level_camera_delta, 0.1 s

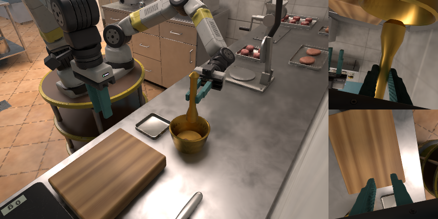R -188 366 479, 0 100 0, -77 0 64, 31. L 75 392 564, -52 6 -85, 86 0 -52, 21. Camera 578, -3 61 79, 100 4 0

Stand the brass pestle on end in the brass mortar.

R500500500500500500500 L500505500500500500479
